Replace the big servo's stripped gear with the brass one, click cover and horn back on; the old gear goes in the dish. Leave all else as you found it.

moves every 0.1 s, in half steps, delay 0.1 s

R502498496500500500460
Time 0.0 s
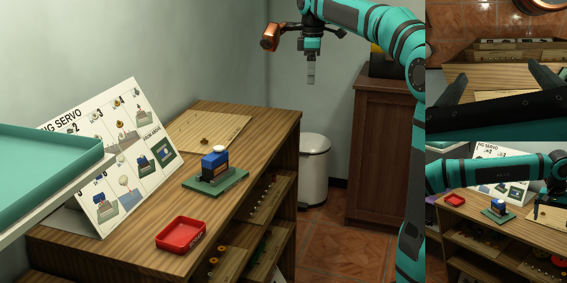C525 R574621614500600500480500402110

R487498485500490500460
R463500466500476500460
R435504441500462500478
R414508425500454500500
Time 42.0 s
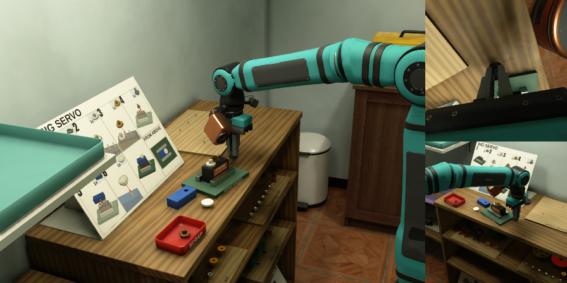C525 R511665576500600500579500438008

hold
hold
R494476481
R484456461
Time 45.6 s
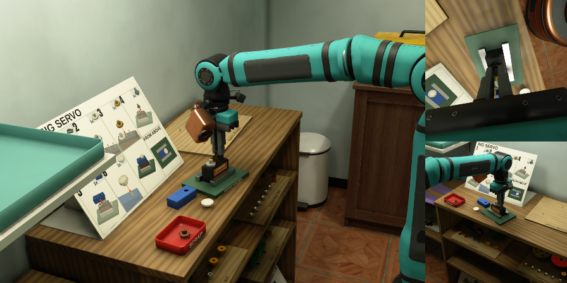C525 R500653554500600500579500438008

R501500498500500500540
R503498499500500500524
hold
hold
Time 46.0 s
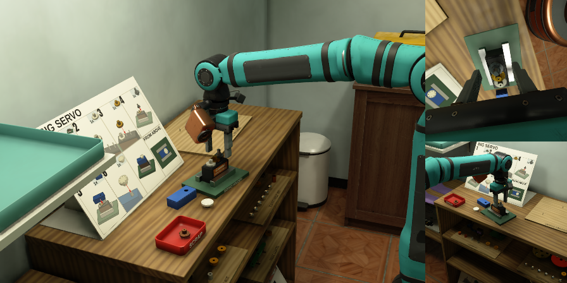C525 R500654554500600500579500438055

R501488498
R502470496
R488464483
R464472456
R439496428
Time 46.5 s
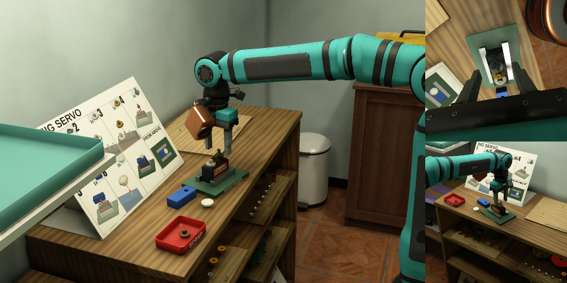C525 R500650553500600500579500438055

R423526411
R418546404
R419558402
R421554406
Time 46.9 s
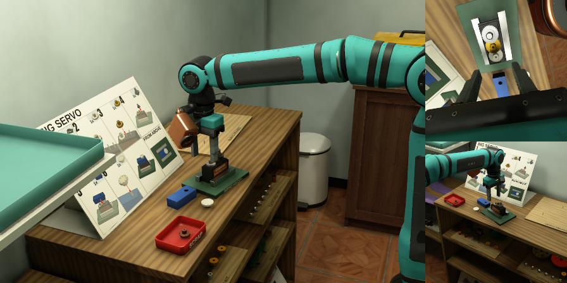C525 R488653541501600500579500438055

R427544413
R444528432
R467512459
hold
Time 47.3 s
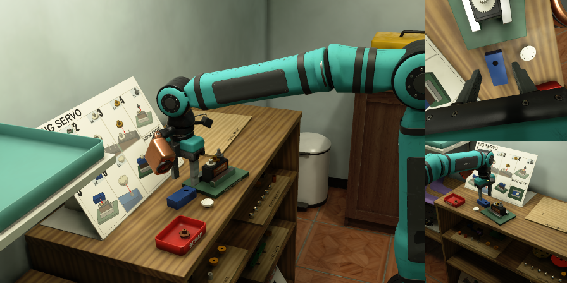C525 R476661527501600501579500438055

hold
hold
hold
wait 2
R502498501
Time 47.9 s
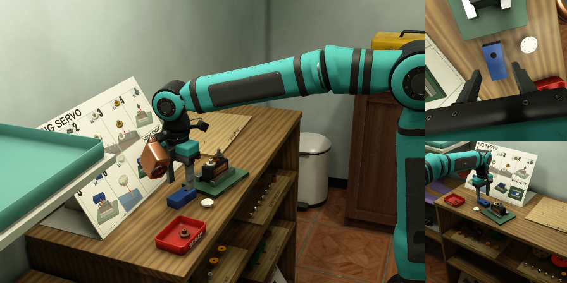C525 R474661525500600500579500438055

hold
hold
R502526501
R504550502
R504564502
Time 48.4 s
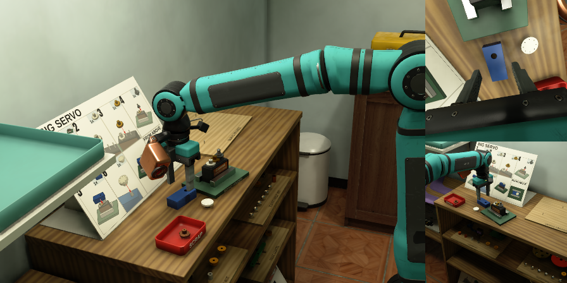C525 R474663525500600500579500438055

R502554501
R503532499
hold
hold
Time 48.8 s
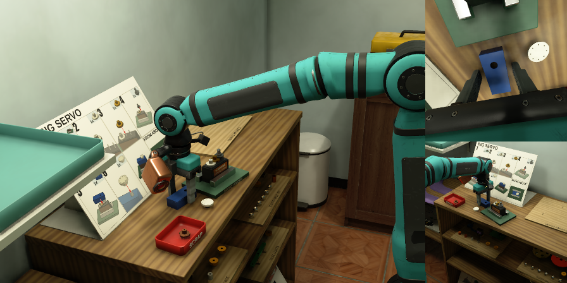C525 R474672525501600500579500438055

hold
hold
R500498500499500502460
R500498500499500502460
R501498498500500500460
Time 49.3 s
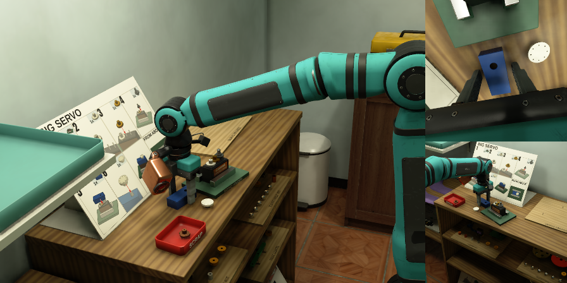C525 R474672525500600500579500438043

R501498498500500500465
hold
hold
R503494499
R503488499
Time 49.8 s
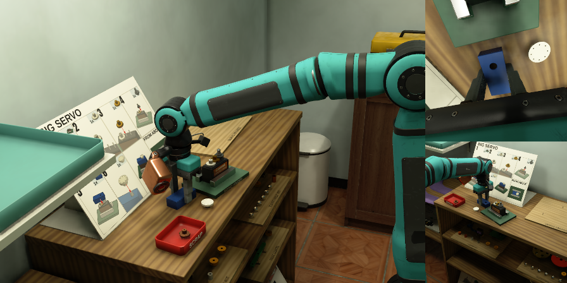C525 R474672525500600500579500438035

R503476499
R502462501
R503460499
R503472499
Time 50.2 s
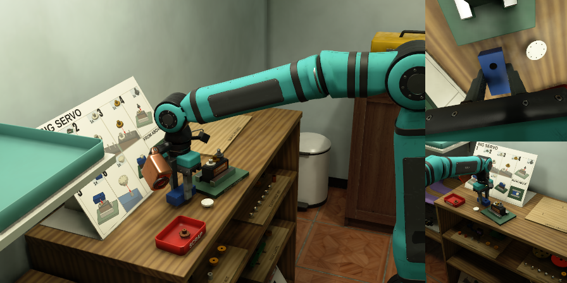C525 R474668525500600500579500438035

hold
hold
hold
hold
R511472510
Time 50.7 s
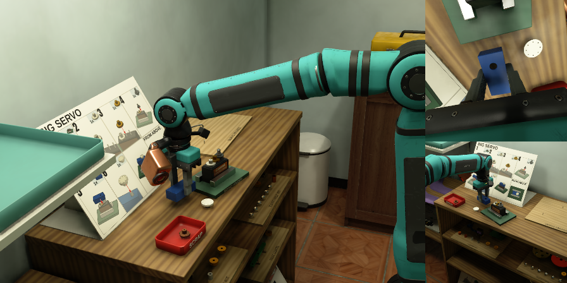C525 R474666525500600500579500438035

R523446522
R538420541
R551412554
R561416566
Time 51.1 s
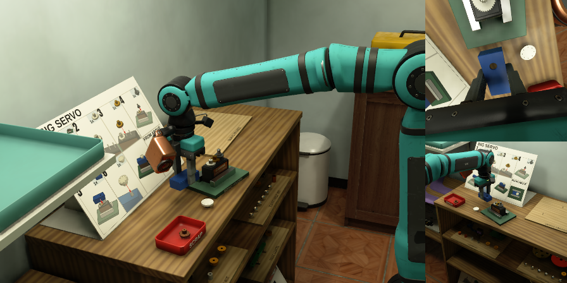C525 R478658529500600499579500439035

R569426574
R575442579
R578458583
R569484572
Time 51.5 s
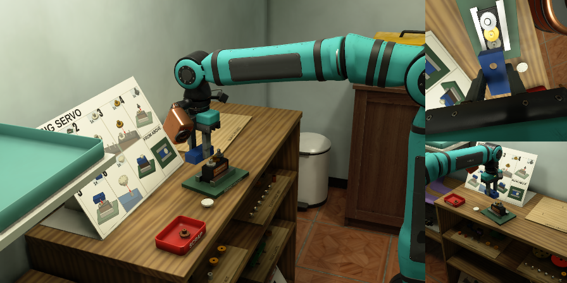C525 R489647541499600499579500439035

R553506555
R531514533
R515510514
hold
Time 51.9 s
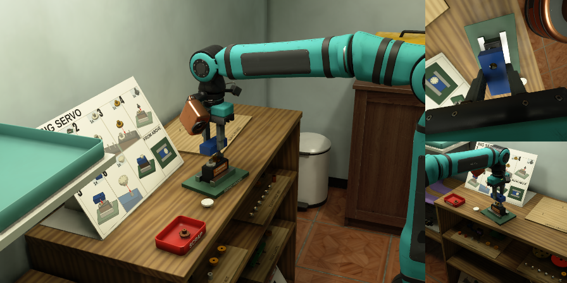C525 R497647550500600499579500438035

hold
hold
R501498498
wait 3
R501498498
hold
hold
R501504498
R501512498
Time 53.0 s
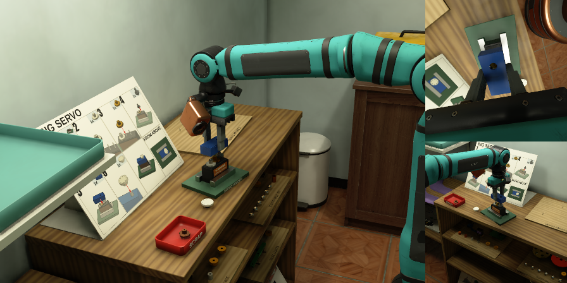C525 R497647550500600500579500438035

R501522498
R501528498
R503532499
R503530499
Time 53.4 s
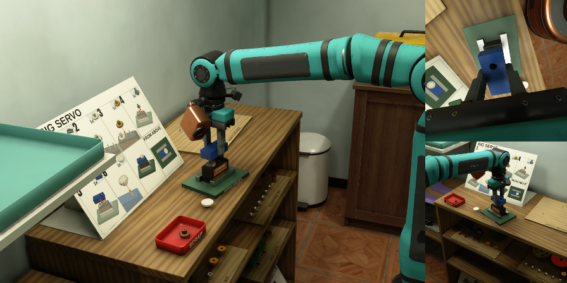C525 R497651550500600500579500438035

R503526499
R501524498
R501522498
R501520498
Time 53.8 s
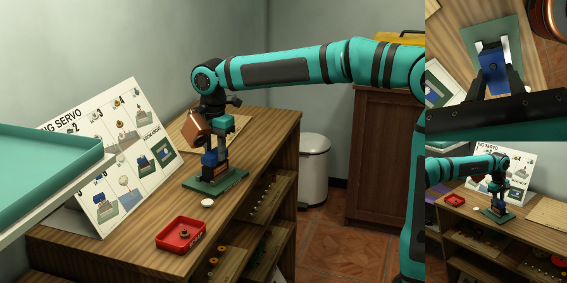C525 R497656550500600500579500438035

hold
R501508498
hold
hold
R501500498
R501494498
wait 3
R501494498500500500521
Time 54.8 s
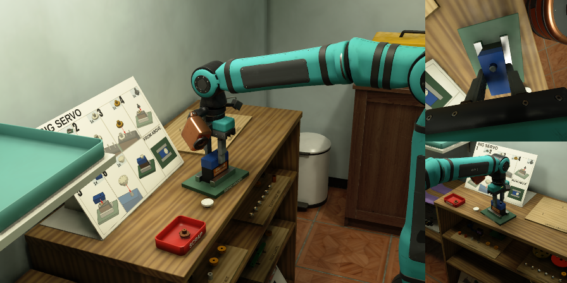C525 R497657550500600500579500438035

hold
hold
hold
R501486498
